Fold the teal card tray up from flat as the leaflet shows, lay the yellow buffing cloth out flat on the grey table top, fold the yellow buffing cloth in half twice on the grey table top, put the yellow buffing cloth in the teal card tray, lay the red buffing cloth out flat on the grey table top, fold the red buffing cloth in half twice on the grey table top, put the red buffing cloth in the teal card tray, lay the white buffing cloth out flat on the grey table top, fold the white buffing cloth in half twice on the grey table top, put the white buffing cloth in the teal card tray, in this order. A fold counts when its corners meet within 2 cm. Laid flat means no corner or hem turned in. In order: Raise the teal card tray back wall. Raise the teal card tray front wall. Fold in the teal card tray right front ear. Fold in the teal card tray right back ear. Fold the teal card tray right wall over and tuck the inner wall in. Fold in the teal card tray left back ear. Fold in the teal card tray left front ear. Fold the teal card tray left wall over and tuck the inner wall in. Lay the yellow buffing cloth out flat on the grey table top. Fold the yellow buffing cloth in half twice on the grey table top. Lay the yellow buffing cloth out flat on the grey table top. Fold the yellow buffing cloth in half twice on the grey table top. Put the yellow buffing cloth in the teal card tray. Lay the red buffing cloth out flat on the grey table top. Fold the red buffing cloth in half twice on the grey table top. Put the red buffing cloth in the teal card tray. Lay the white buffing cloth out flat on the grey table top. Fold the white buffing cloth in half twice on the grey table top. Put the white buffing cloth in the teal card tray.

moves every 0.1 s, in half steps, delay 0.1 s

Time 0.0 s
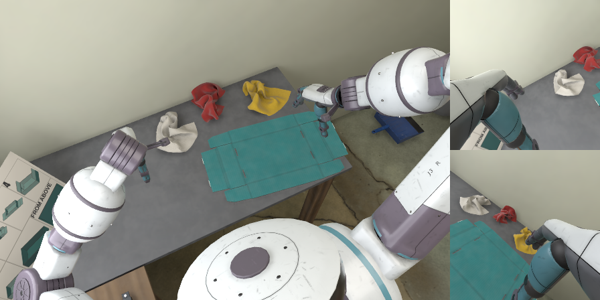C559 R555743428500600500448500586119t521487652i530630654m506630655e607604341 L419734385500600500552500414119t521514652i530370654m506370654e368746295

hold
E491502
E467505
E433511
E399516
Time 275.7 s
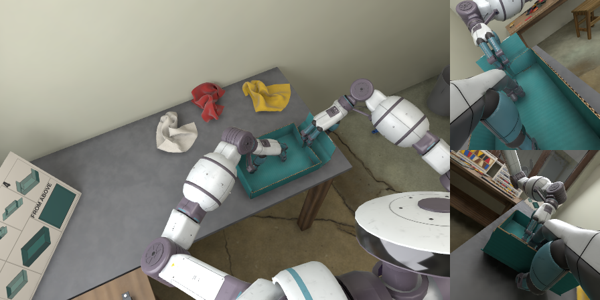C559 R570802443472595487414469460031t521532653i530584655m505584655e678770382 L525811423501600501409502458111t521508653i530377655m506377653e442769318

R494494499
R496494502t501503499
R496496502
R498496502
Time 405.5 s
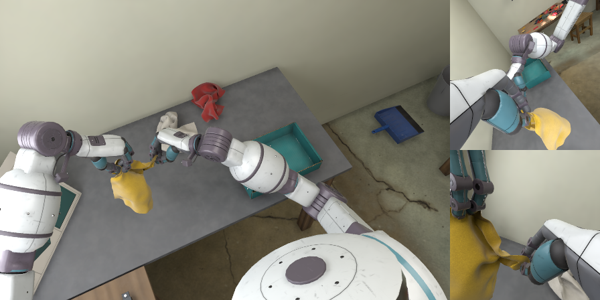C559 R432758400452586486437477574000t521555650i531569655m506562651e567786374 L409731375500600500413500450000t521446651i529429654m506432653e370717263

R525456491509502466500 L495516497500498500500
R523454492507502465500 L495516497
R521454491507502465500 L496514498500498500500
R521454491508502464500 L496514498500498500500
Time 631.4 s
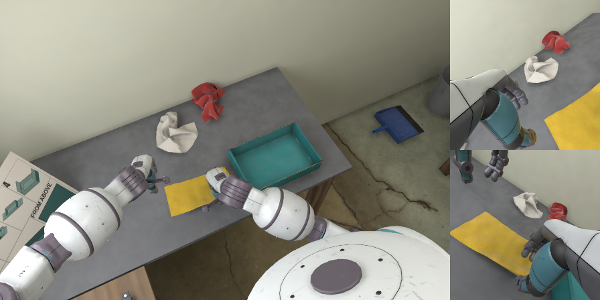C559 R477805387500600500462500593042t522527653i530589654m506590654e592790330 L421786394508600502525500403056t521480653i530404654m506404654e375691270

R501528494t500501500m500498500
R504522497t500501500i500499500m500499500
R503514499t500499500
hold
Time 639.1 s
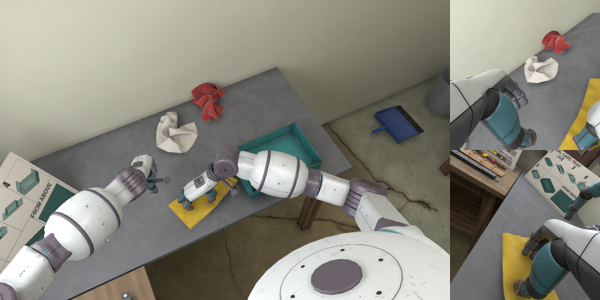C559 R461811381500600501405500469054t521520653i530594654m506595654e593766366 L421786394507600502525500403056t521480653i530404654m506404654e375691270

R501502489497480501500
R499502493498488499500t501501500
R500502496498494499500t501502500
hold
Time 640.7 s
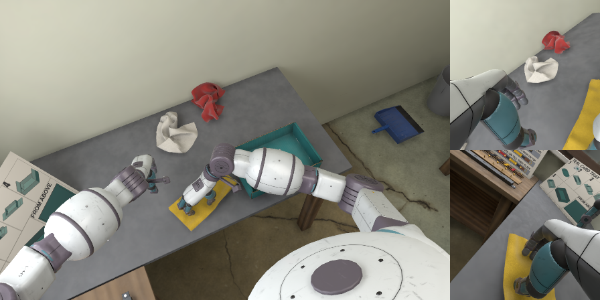C559 R461811379501600501410501456051t522523653i530593654m506595654e590765367 L421786393508600502525500403056t521480653i530404654m506404654e375691270

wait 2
Ri501502500
R502504501501498498500
R502504501501494498500
R504504500501488498500
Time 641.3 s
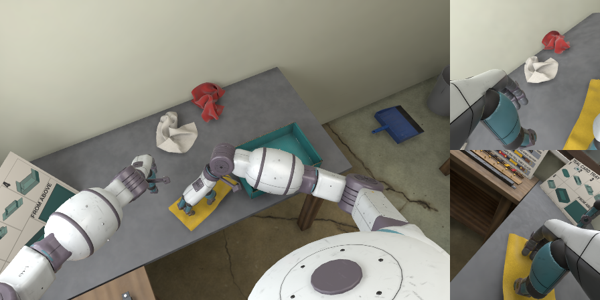C559 R461811379501600501411501455052t521522653i530594654m506595654e590765367 L421786394508600502525500403056t521480653i530404654m506404654e375691270

R505504498501480498500
R505504498501478498500i500501501
R505504498501476498500
R505504498499476497500
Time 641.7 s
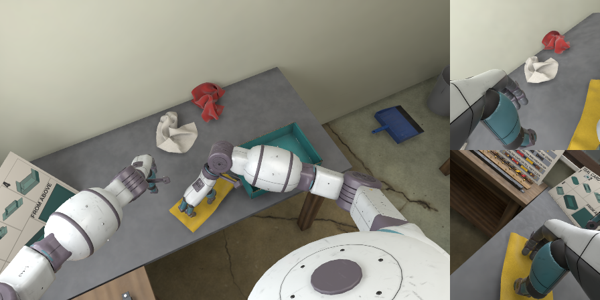C559 R461811379500600501417501444053t521522653i530595655m506595654e589764369 L421786394508600502525500403056t521480653i530404654m506404654e375691270

R506506497499476497500
R506504497501478498500i501499500
R506504497501476498500
R505504498501476498500
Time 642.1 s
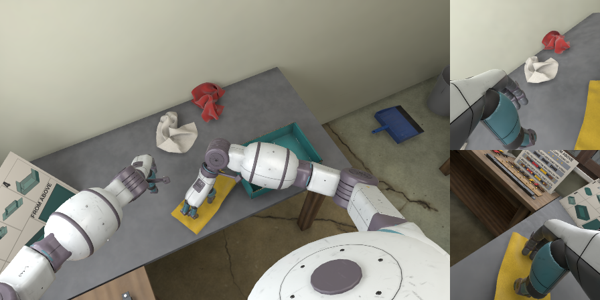C559 R463811378500600501428501430053t521522653i530595655m506595654e586762371 L421786394508600502525500403056t521480653i530404654m506404654e375691270

R505504498501476498500i500499499
R504504497501480498500
R504504497499484497500
R503504499501490498500i500499500
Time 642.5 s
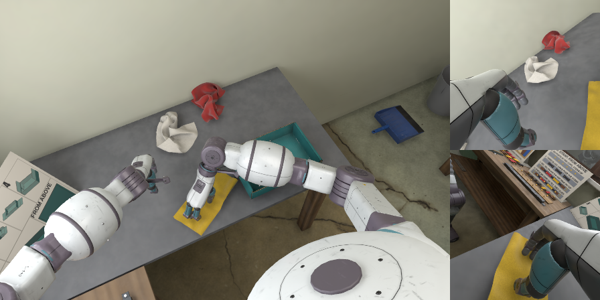C559 R463811378500600501440501420052t521522653i530594654m506595654e583761372 L421786394508600502525500403056t521480653i530404654m506404654e375691270

R502502501501494498500
Rm500500501
hold
Ri500500501
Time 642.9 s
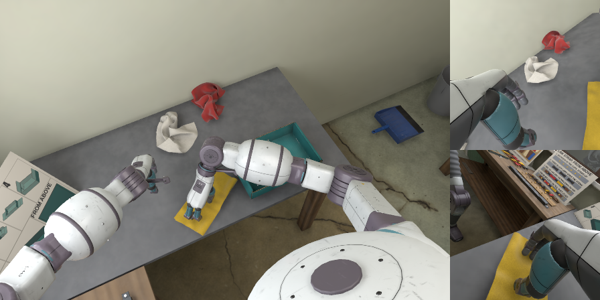C559 R464811377500600501443501418052t521522653i530594654m506594654e582760373 L421786394508600502525500403056t521480653i530404654m506404654e375691270

R502500501 L502502496501502503500t500501500i500499500m500499500
R500494500501502498500 L503504486500506504500
R501484498502502496500t500501500i500499500m500499500 L505506473499512506500t500503500i500498500m500498500
R501474498504502497500 L507508463498518508500m500498500e493486480
R503474504504508497500i500497500 L511510458497520510500i500498500m500498500
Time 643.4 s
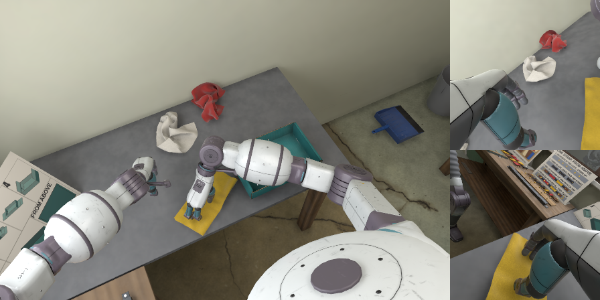C559 R464810377501600501443502418052t521522653i530594655m506594655e582760374 L421787391505600502521501402058t521481653i530403654m506403654e374691268

R506482510501514498500t500505499i500495499m500498499 L517512464499518506500
R508490518501520498500t500501500i500498500m500498500 L523516469498514504500t500501500i500498500m500499500
R510496524501524498500i500499500m500499500 L523514474497510501500m500499500
R510498524501526498500t500503500i500497500m500498500 L524512477498510499500t500502500m500499500
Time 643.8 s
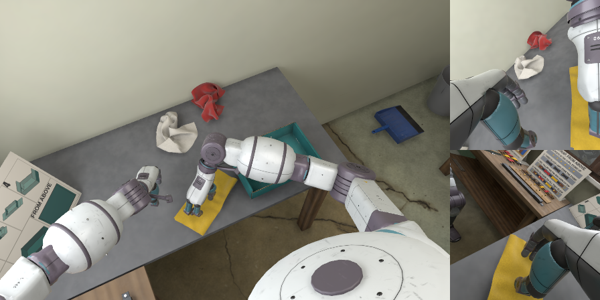C559 R465805380504600503434505425046t522524653i530590655m506592655e585758374 L425789382499600500507500400062t521483653i530400654m506401654e373690264

R510500524500526500500t500502500i500499500m500497500 L524514477498510499500m500499500
R510498524500526500500t500501500i500499500m500499500 L526514478498508499500i500499500m500499500e499500497
R512498525501526498500t500504500i500497500m500498500 L525514479498508499500m500499500
R512500525501526498500t500502500i500498500m500497500 L525514479500510500500t500501500i500499500m500499500
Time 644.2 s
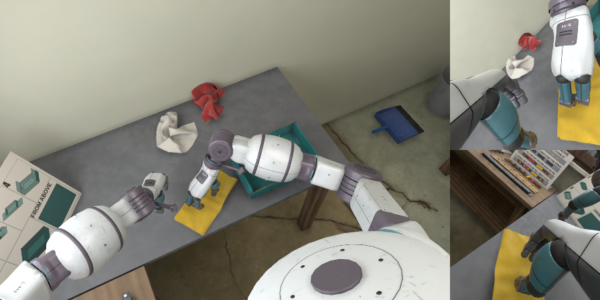C559 R467805384505600502422505437043t522526653i530588655m506590655e589759374 L429792378500600499501500400065t521485653i530400654m506400654e373691263

R512500525503526499500t500501500m500499500 L526514478498510499500m500499500
R512498525502526501500t500504499i500496499m500498499 L527514476498510499500t500502500i500499500m500499500
R510498524502526501500t500502500i500499500m500497500 L527512476500508500500m500499500
R512502525501528498500t500499500m499500500 L527514476500508500500i500498500m500499500
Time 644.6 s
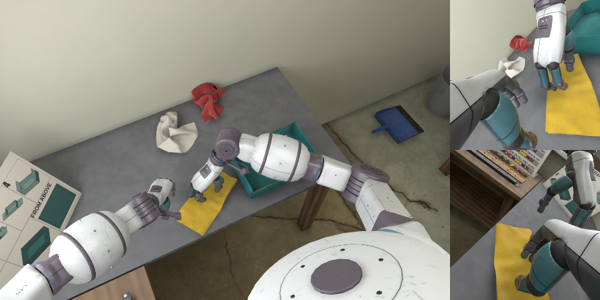C559 R469805390506600502412506454037t522529653i530585654m506588654e594759373 L435794373500600499494499400066t521486653i530399654m506398654e373692262

R512500525501528498500t500502500i500498500m500499500 L525514479498510499500m500499500e499500502
R512498525501526498500t499500500i500499500m500499500 L523514478498510499500m500499500
R510498524501524498500t500504500i500498500m500496500 L525512479497510501500m500499500
R509496525503526499500i500498500m500496500 L524512477499508502500t500501500i500499500m500499500
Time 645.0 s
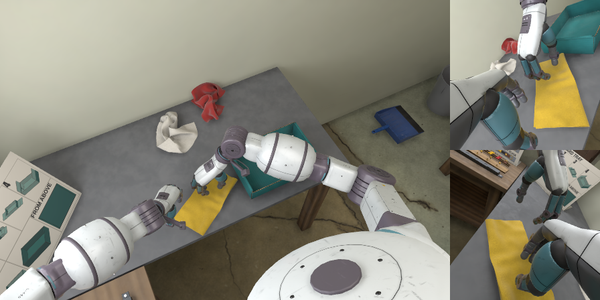C559 R472805395508600501404508472034t522531653i530583654m506586654e598760372 L440798368500600499487499401069t521487653i530397654m506397654e372693261

R511498522503526499500t500503500m500496500 L524512477500508500500m500499500
R511500522500526500500t500503500i500497500m500497500 L525514475498510499500t500502500i500499500m500498500
R510496524500526500500t500499500i500499500m500501500 L523512478498510499500m500499500e501498503
R512498525503526499500t500503500i500497500m500499500 L523516478498508499500i500499500m500499500
